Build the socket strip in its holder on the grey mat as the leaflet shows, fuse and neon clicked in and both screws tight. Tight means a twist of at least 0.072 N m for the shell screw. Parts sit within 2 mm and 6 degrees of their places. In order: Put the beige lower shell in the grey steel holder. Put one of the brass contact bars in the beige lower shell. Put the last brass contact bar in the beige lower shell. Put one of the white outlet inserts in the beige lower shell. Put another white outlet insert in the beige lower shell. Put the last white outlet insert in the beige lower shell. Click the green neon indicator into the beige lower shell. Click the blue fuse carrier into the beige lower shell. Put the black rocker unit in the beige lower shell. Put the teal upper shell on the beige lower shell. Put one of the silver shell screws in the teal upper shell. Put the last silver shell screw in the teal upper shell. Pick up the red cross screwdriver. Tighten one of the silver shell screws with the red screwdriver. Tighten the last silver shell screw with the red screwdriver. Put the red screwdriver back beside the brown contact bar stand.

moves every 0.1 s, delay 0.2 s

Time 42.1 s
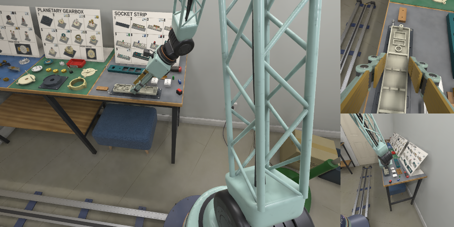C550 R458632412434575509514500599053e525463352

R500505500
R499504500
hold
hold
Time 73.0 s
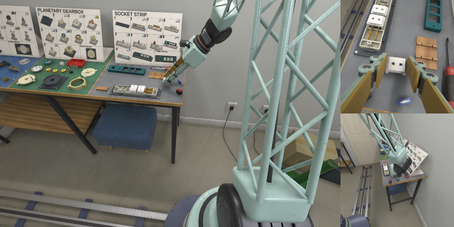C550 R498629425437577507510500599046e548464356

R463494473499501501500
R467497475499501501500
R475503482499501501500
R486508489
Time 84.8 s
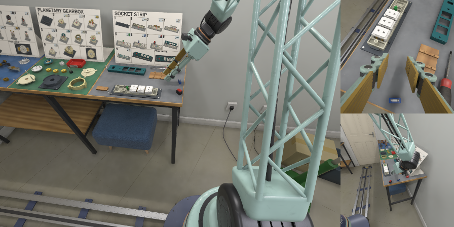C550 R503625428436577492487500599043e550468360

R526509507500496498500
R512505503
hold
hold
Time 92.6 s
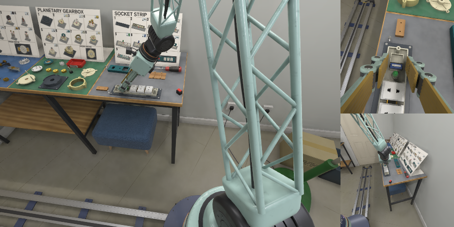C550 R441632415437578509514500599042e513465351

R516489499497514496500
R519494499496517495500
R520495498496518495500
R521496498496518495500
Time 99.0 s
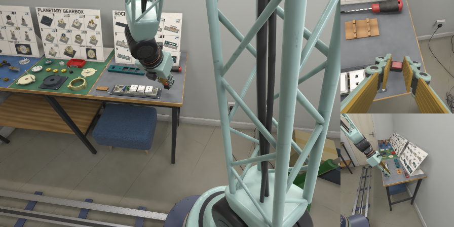C550 R497625410520586547591500459027e509449321

R476497503497480503500
R476497502498480503500
R477498503498480503500
R476498502498479503500
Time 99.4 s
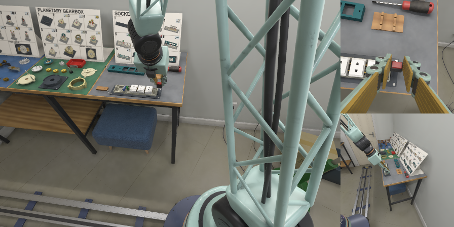C550 R487623411505588547599501487027e512447318

R476498503498479502500
R477498503499480502500
R477498503500480502500
R476498503500479503500
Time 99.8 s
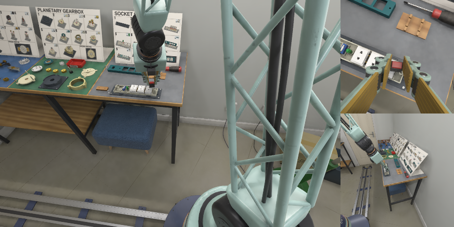C550 R477623412491589544599503516027e514447319

R476498502500479503500
R476497503501480503500
R476498503501480503500
R477500501501480503500
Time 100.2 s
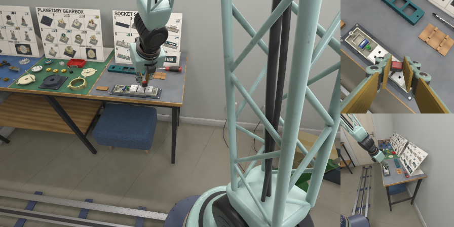C550 R468623412477589539590504544027e515448321

R476496506502480504500
R477499503503480503500
R478500502502480503500
R477499503503480504500
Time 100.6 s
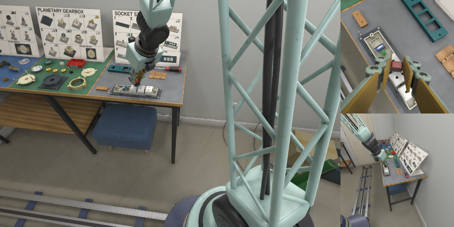C550 R458622413464587533574505567027e515450325

R478500503503480504500
R477501503503481504500
R477502503503481504500
R477501502504481505500
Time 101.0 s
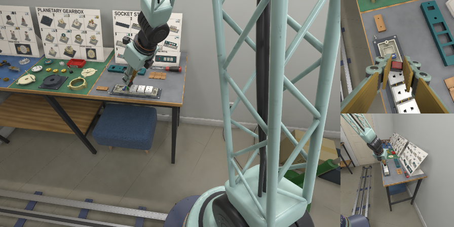C550 R448622415453585525552503586027e514453331

R478502502504481505500
R480503502504482505500
R483506502503484505500
R489512501501490504500
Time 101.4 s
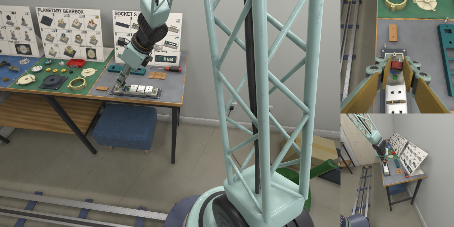C550 R439623415444581515526500596027e512457339

R495518501499496502500
R498514501
hold
R501500500
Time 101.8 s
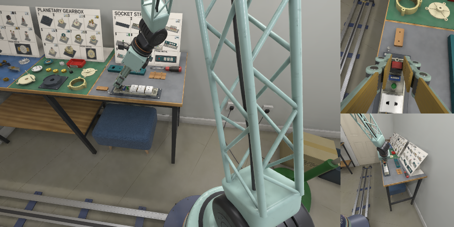C550 R435628416439579509514500599027e510463347

R501500500500500499500
hold
hold
R499501500
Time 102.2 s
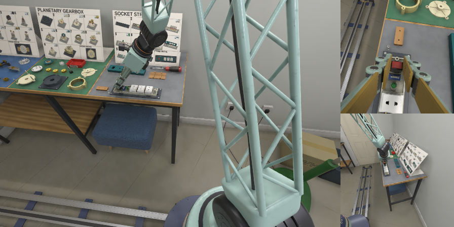C550 R435629416439579509514500599027e510463348

R499502500
R499504500500501500500
R500505500
R500506500
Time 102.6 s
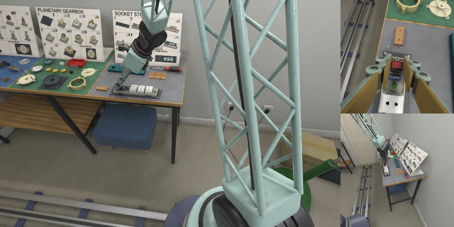C550 R435629416440579509514500599027e510464348

R500507500
hold
R500501500
hold
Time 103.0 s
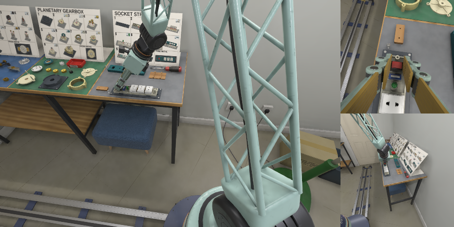C550 R435632416440579509515500599027e509465349

hold
R500501500500500500540
R500501500500500500540
R500501500500500500540
R500501500500500500539
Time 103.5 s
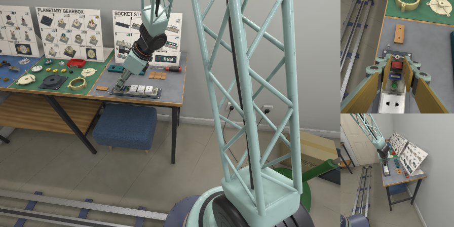C550 R435632416440579509515500599027e509465350

hold
hold
hold
hold
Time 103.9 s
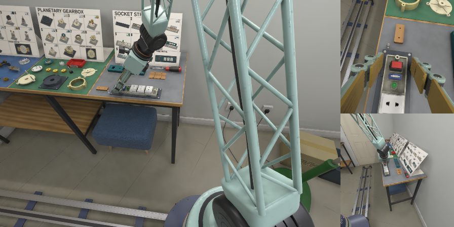C550 R435632416440579509515500599070e509465350

R500495500
R500487500
R501482508
R502484525500500501500
R503489541500501502500
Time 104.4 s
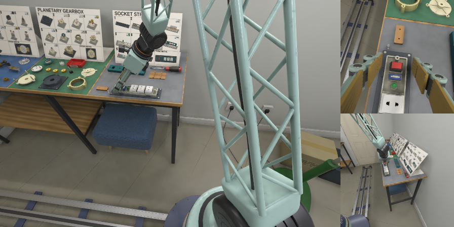C550 R435630416439579509515500599070e510464348

R503494549500501503500
R503496551501502504500
R504499553501502504500
R504500552502502504500
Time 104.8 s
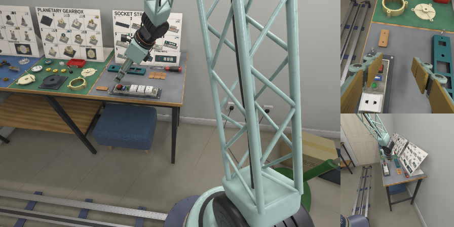C550 R436624430438578510516500599070e512466353

R504502552502503504500
R503507545502503504500
R502512533
R500512518
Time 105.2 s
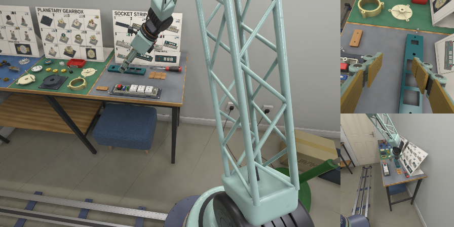C550 R438624451435575511517501598070e515475364

R499506507502502502500
R500501502
hold
hold
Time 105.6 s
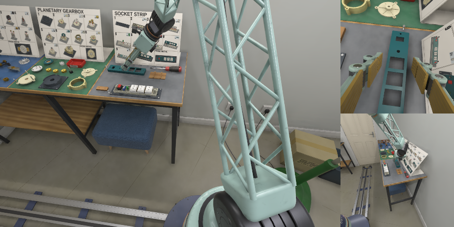C550 R439628461433574512519501598070e516481371

R500507500
R500514500
R500519500
R500516499
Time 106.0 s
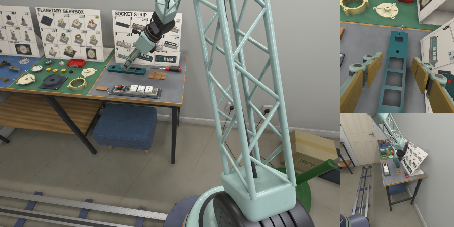C550 R439629461433573513520500598070e516481372

R500511499
hold
hold
hold
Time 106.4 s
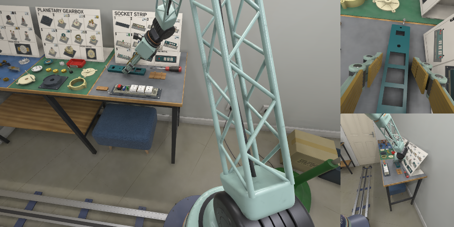C550 R439636461433573513520500598070e515485375

R500500501500500499460
R500500501500500500460
R500500500500500500460
hold
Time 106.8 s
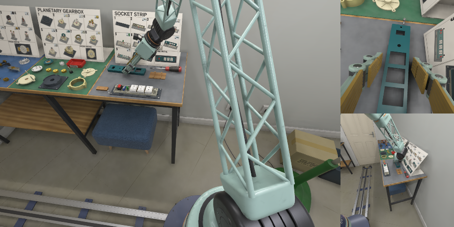C550 R439636461433573513520500598070e515484375

R500499500500500500460
R500500500500500500490
R500498499500500500490
R502492495500500500490
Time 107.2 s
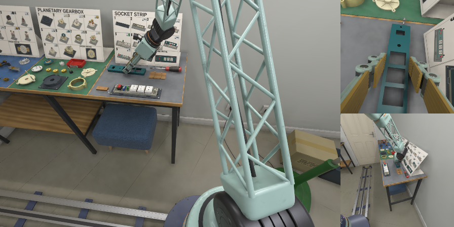C550 R439636461433573513520500598053e515485375

R505484489
R512480475500499500500
R517481461
R521483452500498500500
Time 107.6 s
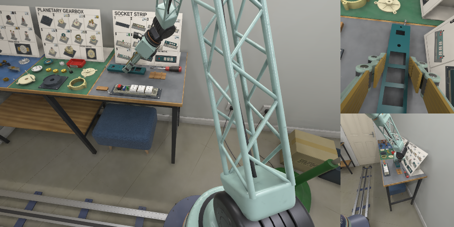C550 R440632459433573514520500598053e516482372

R522487448499497499500
R522491447498496499500
R521493447497496500500
R521495447497496500500
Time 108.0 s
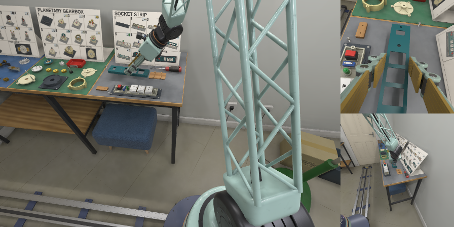C550 R448626440433573515520497598053e521469359

R521498450
R516504461498497499500
R509509476498497499500
R503509489
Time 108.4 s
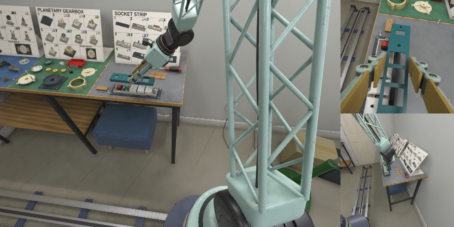C550 R457623419432572513517498598053e526460348

hold
R500501500
hold
hold
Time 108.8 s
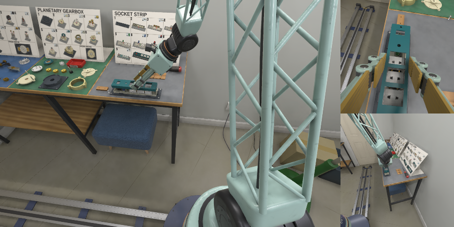C550 R459626412433573511515499599053e527460348

R500501500
R500502500
R500505500
R500508499
R500509500
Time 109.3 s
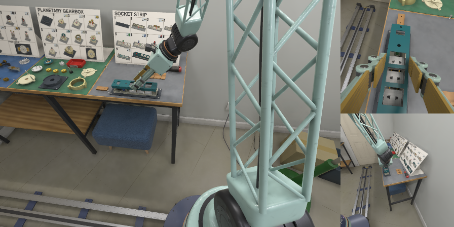C550 R459626412433573510515500599053e527460348

R500509500
R501509500
R500509500
R500505500
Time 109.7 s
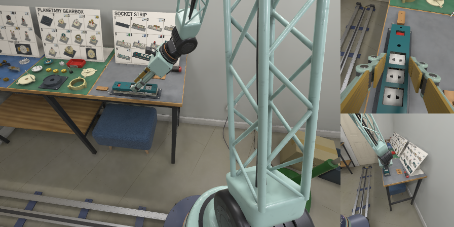C550 R459629412433573510515500599053e526462351

hold
hold
R500501500500500499514
R500501500500500499509
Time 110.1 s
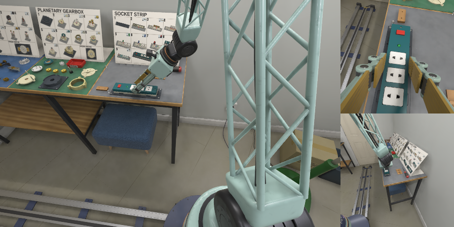C550 R459632412432573510515500599053e526464353

hold
hold
R500498500
R500491500
